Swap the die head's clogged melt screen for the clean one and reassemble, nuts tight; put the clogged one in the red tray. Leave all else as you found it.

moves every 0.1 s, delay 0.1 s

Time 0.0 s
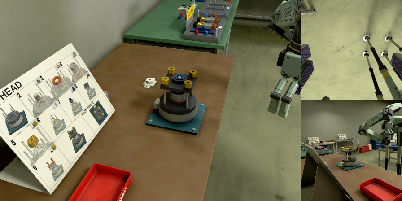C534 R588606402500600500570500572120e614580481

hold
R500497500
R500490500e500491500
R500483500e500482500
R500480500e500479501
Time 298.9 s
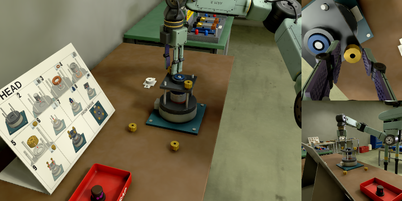C534 R519617480500600500430500571036e608572480

R500500499500445500500
R500500500500444500500
R500500500500445500500
R500500500500445500500e498504501
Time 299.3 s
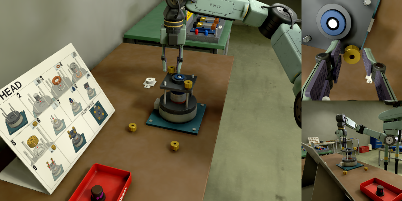C534 R519617480500600500400500496036e606578482

R500501500500446500500
R500500500500445500500e500497499
R500500500500444500500e501496499
R500499500501445500500
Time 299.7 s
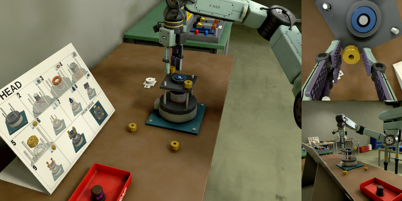C534 R519617480500600500443500418036e606579483

R500500500500445500500e500500500
R500500500500445500500
R501500500500446500500e500503501
R500500500500445500500e501497499
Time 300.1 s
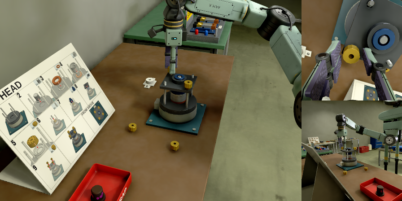C534 R519617480500600500521500402036e606581483

R500500500500444500500
R500500500500444500500e500500500
R500500500500445500500e501497499
R500500500500445500500
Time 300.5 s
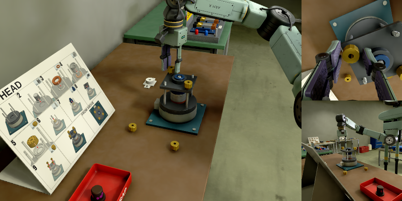C534 R519617480500600500581500442036e606581483

R500500500500445500500e500500500
R499500500500445500500e500497499
R500500500500446500500e500501500
R500500500500445500500e501500500
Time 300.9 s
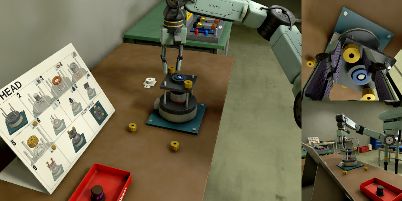C534 R519617480500600500598500520036e606580483

R500500500500444500500
R500500500500445500500e500499500
R500501500500445500500e501496499
R500500500500448500482
